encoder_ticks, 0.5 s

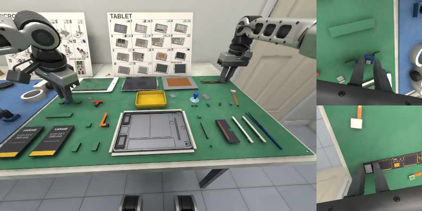R joints 110 28 -122 41 -62 89 6, 596 -324 14, 0 0 -100, -3 100 0, 18. L joints 123 58 -113 107 91 -100 -158, 433 338 31, 8 32 -95, 35 88 32, 19. Torso joints 164. Base. Head 0 41. Camera 124 0 261, 75 0 -66, 0 -100 0
3301,2365,656,2516,1346,3065,2116,18,3445,2705,761,3262,3085,912,256,19,164,0,0,2048,2048,2519

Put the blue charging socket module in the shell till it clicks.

3299,2367,656,2513,1346,3064,2118,10,3438,2734,757,3290,3077,908,262,19,164,0,0,2048,2048,2518
